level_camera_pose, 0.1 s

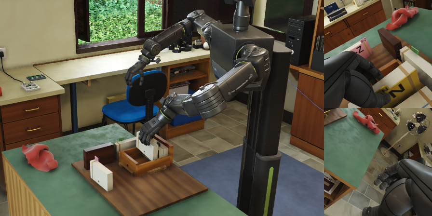R -111 757 2126, 0 100 0, -87 0 -49, 42, tips 13 12 105, 17 66 106, 3 67 105, -10 67 102, -23 69 92. L -39 824 1651, -13 94 31, 86 -5 51, 19, tips 13 -21 105, 18 -53 106, 3 -53 105, -11 -51 103, -23 -50 92. Base. Camera 1835, 1 38 92, 100 -3 0
R472689781500600500413500451042t500500500i500500500m500500500r500500500l500500500 L490706663487594531586495551019t500500500i500500500m500500500r500500500l500500500 B500500500

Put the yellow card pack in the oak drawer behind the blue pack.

Ri500499500m500500501 L490708663491596528586493551004t500481495i499511497m500503498r500503499l500501500
